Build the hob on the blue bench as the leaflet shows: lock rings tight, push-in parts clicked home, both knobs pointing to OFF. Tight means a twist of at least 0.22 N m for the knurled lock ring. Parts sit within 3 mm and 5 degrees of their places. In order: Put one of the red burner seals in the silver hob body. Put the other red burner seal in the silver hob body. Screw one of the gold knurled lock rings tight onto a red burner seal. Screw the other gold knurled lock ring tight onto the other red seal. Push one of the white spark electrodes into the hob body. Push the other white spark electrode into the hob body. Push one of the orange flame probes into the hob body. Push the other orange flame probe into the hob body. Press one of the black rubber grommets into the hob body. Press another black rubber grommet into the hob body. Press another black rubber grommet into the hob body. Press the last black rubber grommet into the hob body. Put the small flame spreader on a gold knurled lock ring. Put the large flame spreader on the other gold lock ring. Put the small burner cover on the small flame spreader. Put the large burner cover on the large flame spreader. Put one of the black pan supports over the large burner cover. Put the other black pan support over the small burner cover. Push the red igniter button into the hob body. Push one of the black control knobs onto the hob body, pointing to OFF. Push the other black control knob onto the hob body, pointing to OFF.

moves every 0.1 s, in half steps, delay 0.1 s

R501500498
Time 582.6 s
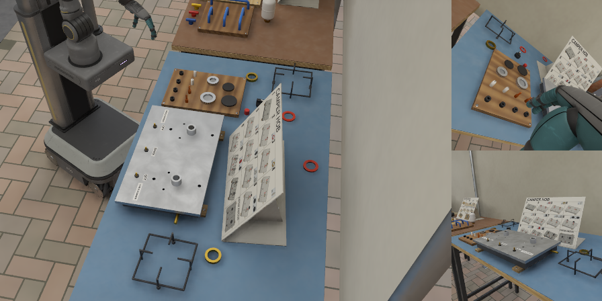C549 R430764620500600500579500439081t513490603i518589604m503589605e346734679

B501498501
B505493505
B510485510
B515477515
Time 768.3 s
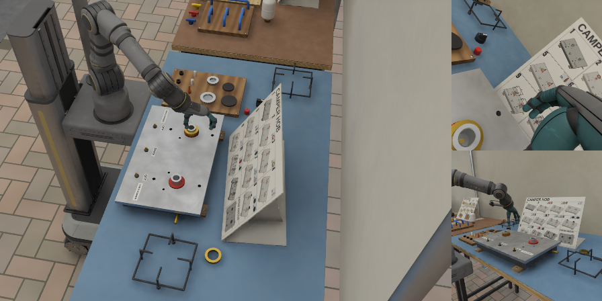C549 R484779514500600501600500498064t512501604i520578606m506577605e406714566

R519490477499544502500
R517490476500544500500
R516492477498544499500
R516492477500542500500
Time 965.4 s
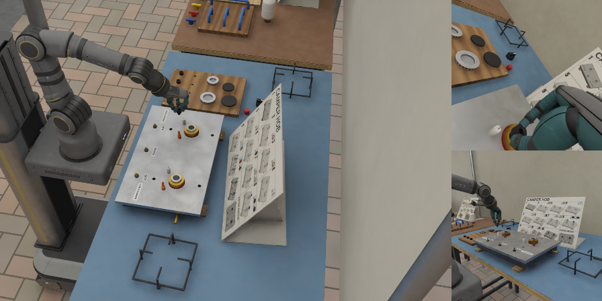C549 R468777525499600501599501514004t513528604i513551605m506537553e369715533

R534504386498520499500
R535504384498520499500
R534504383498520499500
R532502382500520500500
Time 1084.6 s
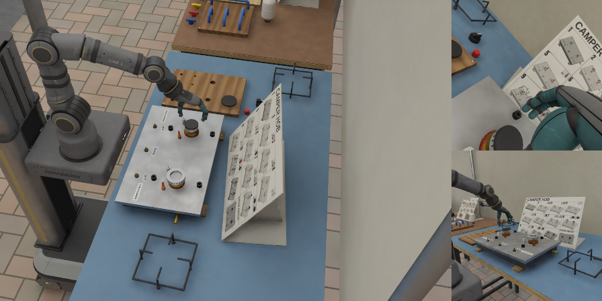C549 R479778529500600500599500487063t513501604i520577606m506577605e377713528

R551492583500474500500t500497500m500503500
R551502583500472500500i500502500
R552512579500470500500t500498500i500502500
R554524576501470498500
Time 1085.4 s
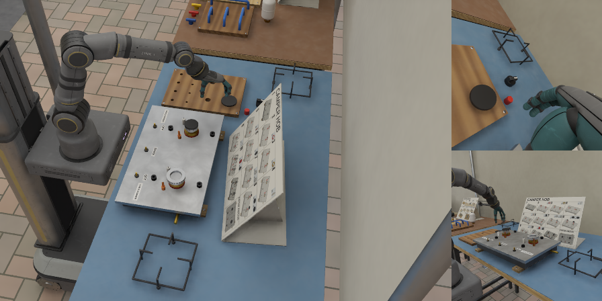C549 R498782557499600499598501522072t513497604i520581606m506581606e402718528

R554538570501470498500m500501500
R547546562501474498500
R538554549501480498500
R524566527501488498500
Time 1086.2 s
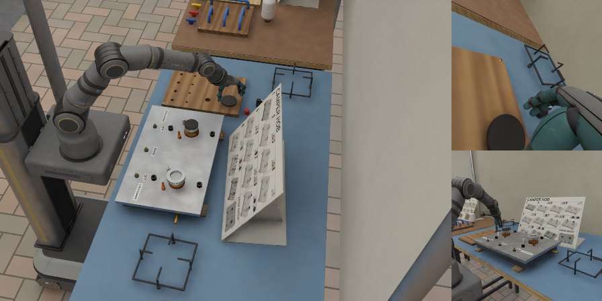C549 R510802572500600499591500542070t513498605i520581606m506581605e420728530

hold
hold
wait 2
R500498500
R499502502t500501500i500499500m500499500
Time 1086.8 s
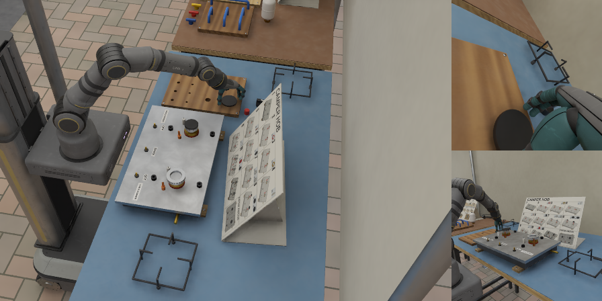C549 R510804572500600500591500542071t512497604i520581606m506581605e420728530

R497506503
R497508503t500501500i499500500
R497506503t500506501i500498500m500498500
R499504502t500501500i500499500
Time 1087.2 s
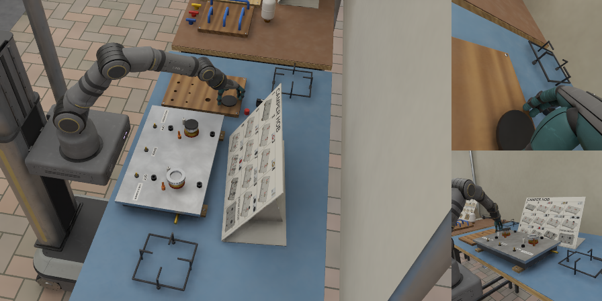C549 R509805573500600500591500542069t513499605i520581606m506580605e420728530

Rt500504500
Rt500499500
hold
Rt500498500
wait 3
R498498499
hold
hold
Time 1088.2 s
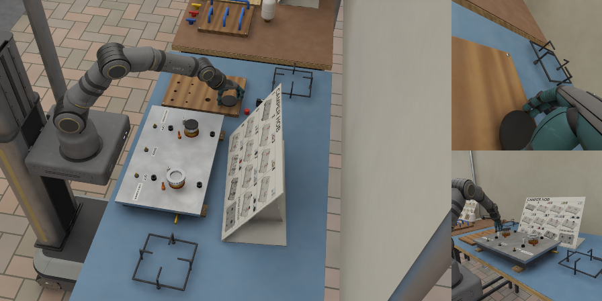C549 R509805573500600500591500542066t512500605i520579606m506579605e420728531

R500500497
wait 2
R500498497t500501500i500499500m500499500
R499496494t500503500m500498500
Rt500507501i500497501m500496500
Rt501512500i500494500m500494499
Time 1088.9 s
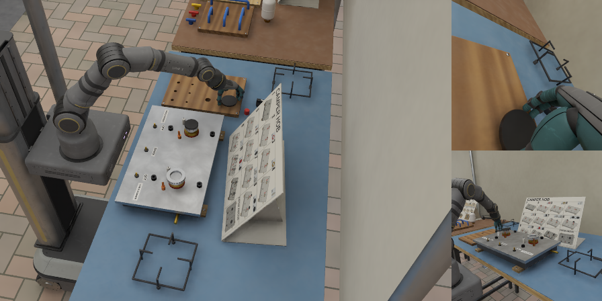C549 R509805573500600500591500542062t513503605i520578606m506577605e420728530

Rt500499500i500499500m500498500
Rt500494499i500499499m500499500
Rt500499500i500502500m500498500
Rt500506500i500499500m500496500
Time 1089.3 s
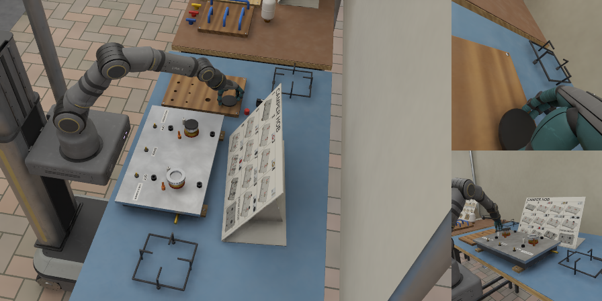C549 R509805573500600500591500542060t513502605i520576605m506575605e420728530

Rt500512500i500496501m500494500
Rt500511499i500495500m500494499
Rt500510499i500496500m500493499
Rt500510499i499496500m500492499
Rt500511499i499495500m500491499
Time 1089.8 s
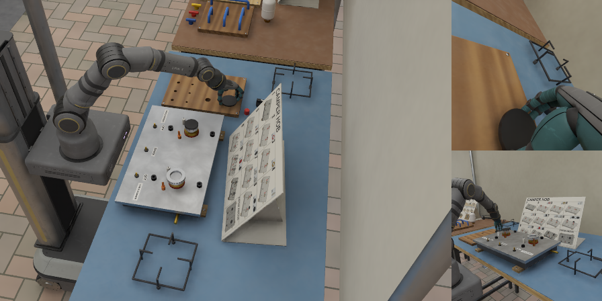C549 R509805573500600500591500542053t513507605i520573606m506573605e420728530

Rt500512499
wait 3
R500496500
R498494499
R498488499
R498484499
R500476497
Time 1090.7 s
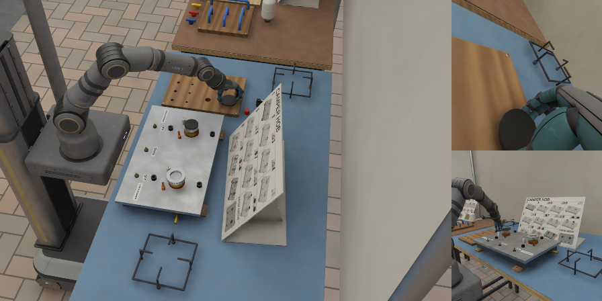C549 R509804573500600500591500542053t513507605i520573606m506573605e420727530

R500472497
R500476497
hold
hold
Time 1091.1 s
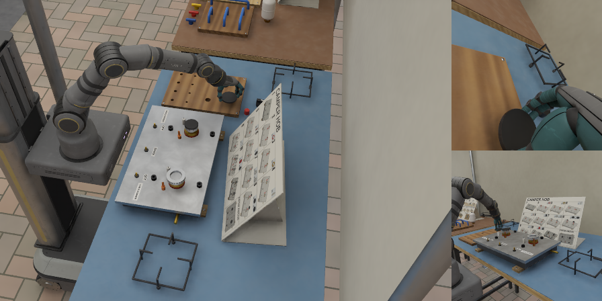C549 R509800573500600500591500542053t513507605i520573606m506573605e418726530

hold
R500486500
R501470498
R501442496
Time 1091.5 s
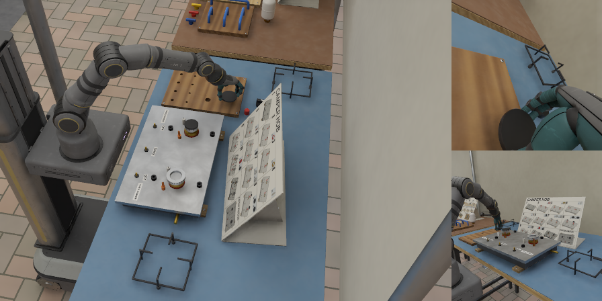C549 R509798573500600499591500542053t513507605i520573606m506573605e418726530

R499420489
R488414470502506501500
R478422445502510501500
R465438422500514503500
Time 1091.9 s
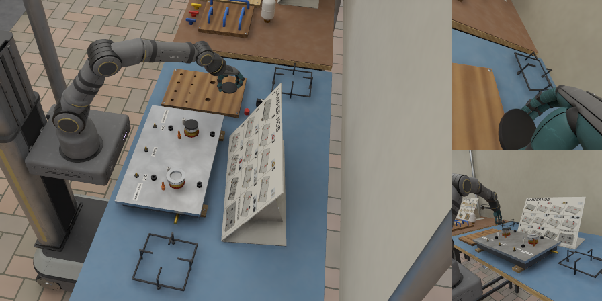C549 R507784568500600500592500540053t513507605i520573606m506573605e412722528

R460448407499516502500
R456460399499518502500
R453470397500518500500
R455482394502518501500
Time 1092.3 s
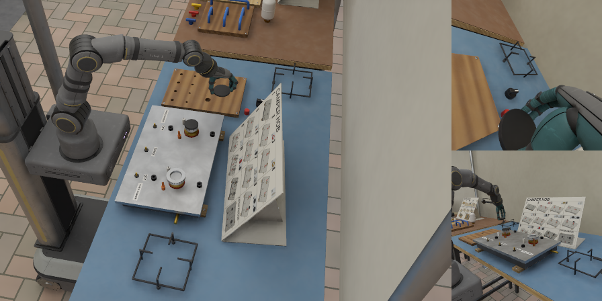C549 R499776551500600500596500530053t513507605i520573606m505573605e399717525

R459490392502520501500
R459496392499520502500
R458500393499520502500
R457500395499518502500
